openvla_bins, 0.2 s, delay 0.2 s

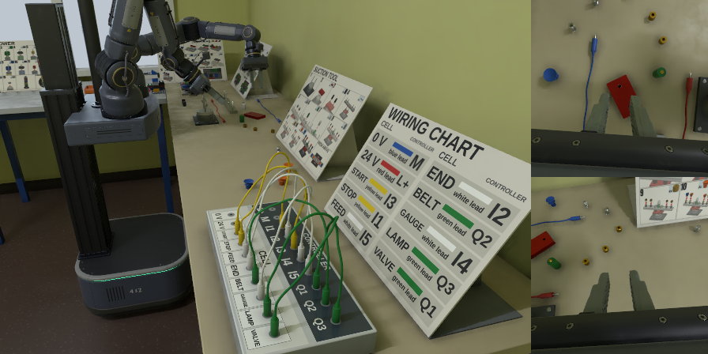R -166 -289 1441, 71 56 42, 20 41 -89, 26. L -36 -399 1690, 12 99 4, -96 12 -26, 26. Base. Camera 1267, 0 -91 -42

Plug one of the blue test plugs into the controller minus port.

128 128 128 128 128 128 59 128 122 148 154 124 135 61 128 128 128
